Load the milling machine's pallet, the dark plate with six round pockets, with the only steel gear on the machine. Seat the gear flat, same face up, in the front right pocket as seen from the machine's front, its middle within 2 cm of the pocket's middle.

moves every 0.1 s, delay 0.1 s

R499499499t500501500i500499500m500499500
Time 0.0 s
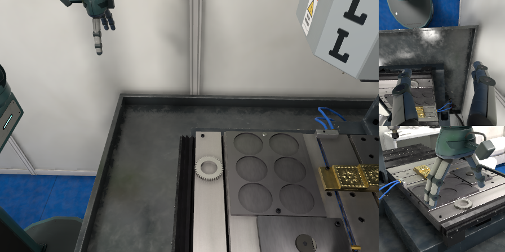C547 R439608436500600500502500600106t500437622i510562623m490562623e402538393

R505503494500500499500t500505500i500495500m500495500
R514508486501499498500
R523514477501499496500t500504500i500496500m500496500
R530518471501499495500t500503500
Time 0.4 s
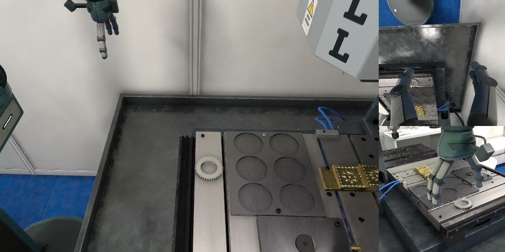C547 R444611433502600501501499600102t500441623i510558624m490558624e404538392

R533520468501499495500t500509503i500493502m500493502
R533522468501499494500t500502500i500498500m500498500
R533523469501498494500t500509502i500492502m500492502
R533522469501498494500t500521501i500484502m500484502
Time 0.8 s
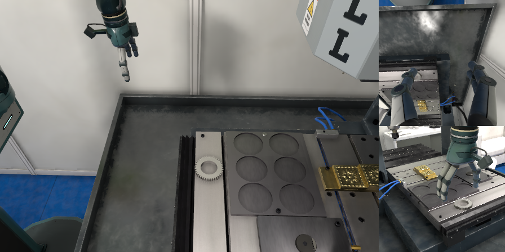C547 R459620419510599502500498600092t500447624i510553624m490553624e410539387

R533523469501499494500t500502500i500498500m500498500
R532524469500499494500t500490498i500507498m500507498
R532525470500499494500t500485497
R531525470501499494500
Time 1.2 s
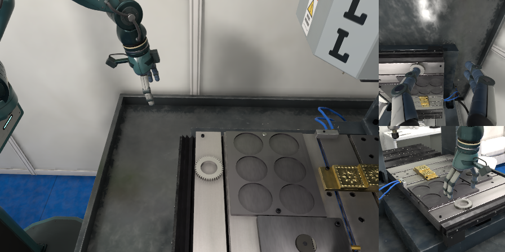C547 R475632406518598503497497600087t500449624i510550625m490550625e421542383

R531526470501499494500
R531527470501498494500
R530528471501498494500
R530529472501499494500
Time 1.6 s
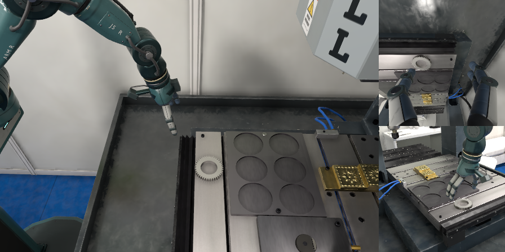C547 R489644394526597505494496600096t500444622i510555624m490555624e433549377

R529530472501499494500
R529530472501499494500
R526529475501499494500
R522527479501499494500
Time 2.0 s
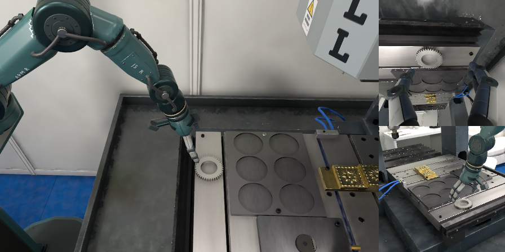C547 R503658382533594507493496600096t500444622i510555624m490555624e445559370

R518522483501499495500
R513516487501499497500
R507510492
hold
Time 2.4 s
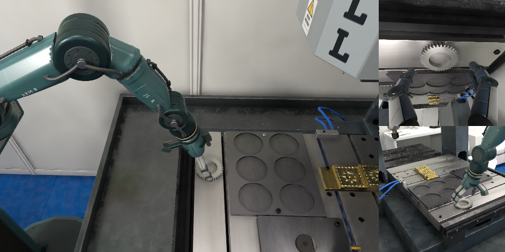C547 R511667375538592508491495599097t500444622i510555624m490555624e452570364

R499499499500500499500
hold
R499499499
R501503499
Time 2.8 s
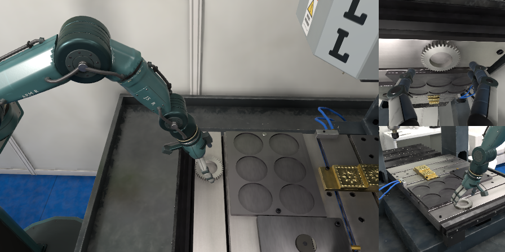C547 R511667375539592508491495599097t500444622i510555624m490555624e453571363

R503507500500500501500
R502510500
R500512500
R499511500
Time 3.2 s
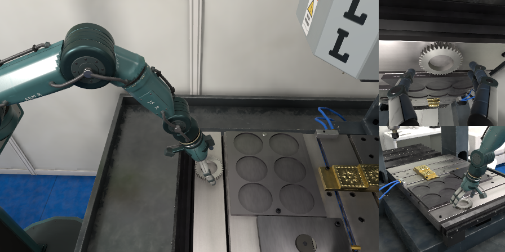C547 R512671375538592508491495599097t500444622i510555624m490555624e454574363

R499507499
R499503499
hold
R499500499
Rt500502500
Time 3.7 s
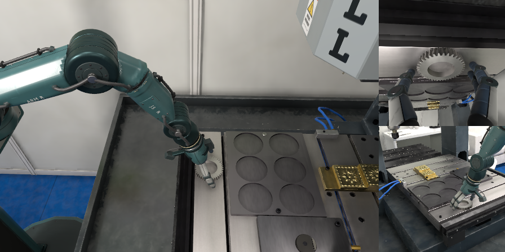C547 R513674375538592508491495599097t500444622i510555624m490555624e455577364

Rt500510500i500492500m500492500
Rt500513500i500489500m500489500
Ri500489499m500489499
Rt500509500i500489499m500489499
Rt500503501i500502500m500489500
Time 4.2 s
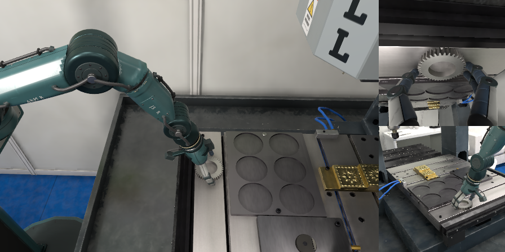C547 R513674375538592508491495599079t500453622i510546623m490545623e455577364

Rt500510502i500490501m500492501
Rt500525500i500479500m500483500
Rt500537495i500471497m500475497
hold
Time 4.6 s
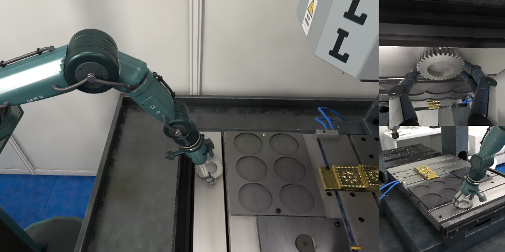C547 R513674375538592508491495599074t500454623i510544624m490540623e455577364

Rt500540491i500465494m500475496
hold
hold
R498500500t500538491m500474495
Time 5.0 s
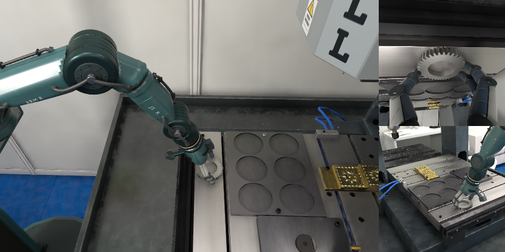C547 R513674375539592508491495599071t500456623i510544623m490537623e455577363

R498494500
R499487499
R505478494500502498500
R511473487501503496500
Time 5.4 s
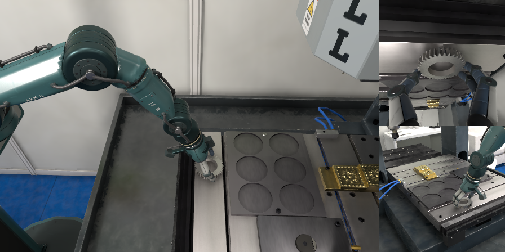C547 R513671375538592508491495599070t500456622i510544623m490537623e454575363

R522477479501504494500
R532484471501505493500
R537492467501506493500
R537498468500506493500
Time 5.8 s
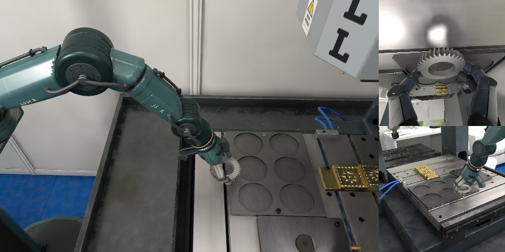C547 R525662365547588506498494600070t500456622i510544623m490537623e455573357

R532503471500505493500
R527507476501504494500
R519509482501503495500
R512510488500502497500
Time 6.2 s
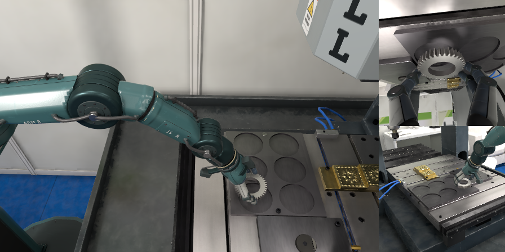C547 R539665354555584504504493600070t500456622i510544623m490537623e458586350

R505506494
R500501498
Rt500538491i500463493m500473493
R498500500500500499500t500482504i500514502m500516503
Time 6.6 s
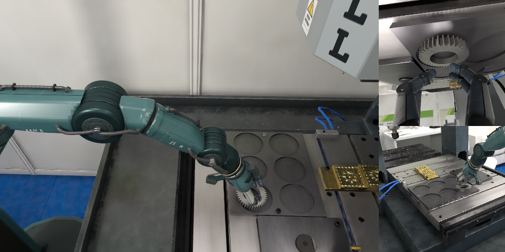C547 R542667351556583503505493600013t500488616i510515620m490515619e458594349

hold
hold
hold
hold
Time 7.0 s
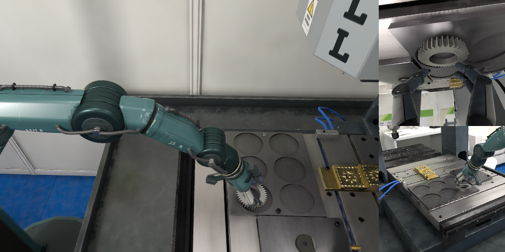C547 R542668352557582503505493600050t500467622i510532623m490532623e458594349

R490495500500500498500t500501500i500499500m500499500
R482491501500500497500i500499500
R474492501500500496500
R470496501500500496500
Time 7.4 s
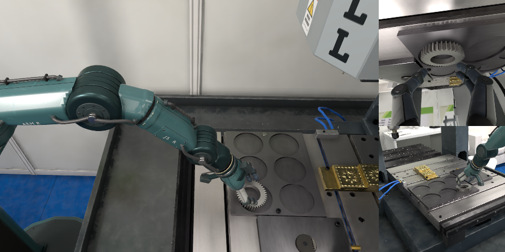C547 R537665352559580502505493600051t500467622i510532623m490533623e458586349

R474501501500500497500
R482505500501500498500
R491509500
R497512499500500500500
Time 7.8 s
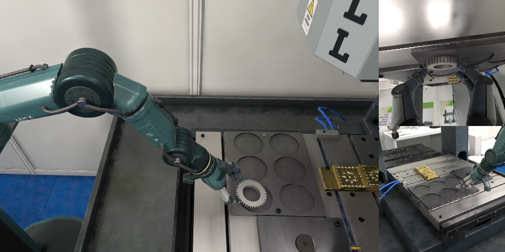C547 R528666353563577503505492600051t500467622i510532623m490532623e456577349

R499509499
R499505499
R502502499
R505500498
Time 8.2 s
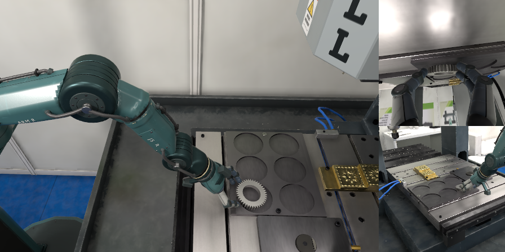C547 R528670353563578503505493600051t500467622i510532623m490532623e457580349

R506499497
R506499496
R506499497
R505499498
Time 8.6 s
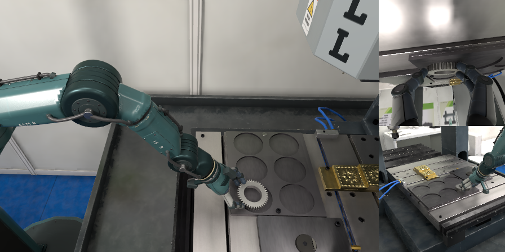C547 R531670352563578503505493600051t500467622i510532623m490532623e457582348

R503499498
hold
hold
hold
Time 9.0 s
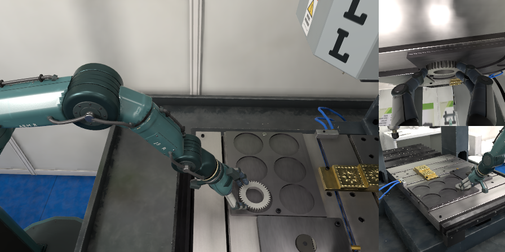C547 R533670351563578503505493600051t500467622i510532623m490532623e458584348

hold
R498498499
Ri500499501
Ri500499500
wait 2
R500499497
R501499496
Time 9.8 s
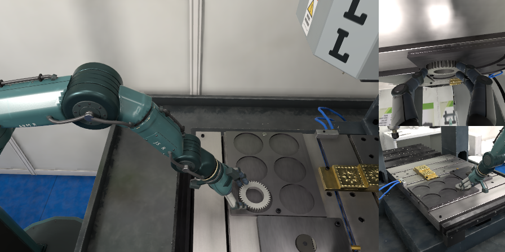C547 R533670351563578503505493600051t500467622i510532623m490532623e458584348

R501499497
hold
hold
hold
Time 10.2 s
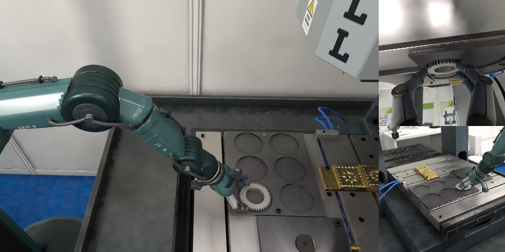C547 R534670351563578503505493600051t500467622i510532623m490532623e458584347

R498491499500500501500
R496481499500500502500
R491469499500500504500
R485461499500500506500
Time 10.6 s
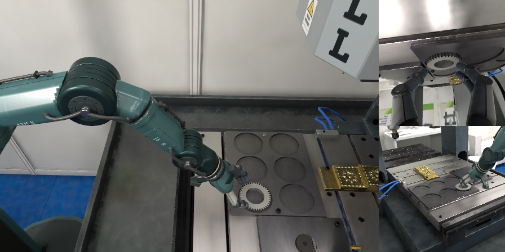C547 R532665351561579503505493600051t500467622i510532623m490532623e457580347

R478459498500500506500
R473462498500500506500
R474470498500500505500
R479478498500500504500
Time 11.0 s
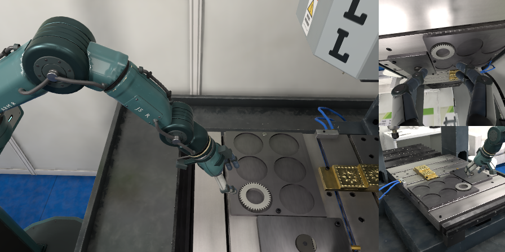C547 R523648350554584502505494600051t500467622i510532623m490532623e450563347

R488488498500500503500
hold
hold
hold
